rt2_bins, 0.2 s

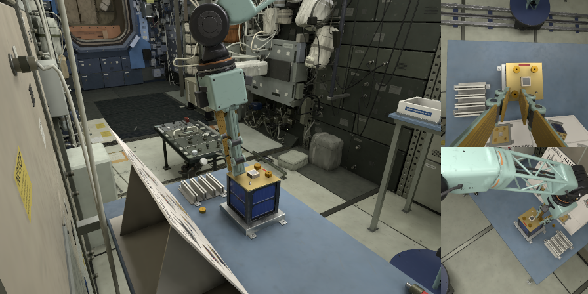R 900 -309 974, -13 13 -98, 16 98 11, 25. Camera 1262 250 1327, -45 -79 -42, -87 50 -1

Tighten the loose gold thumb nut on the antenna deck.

0 128 128 128 135 119 190 218
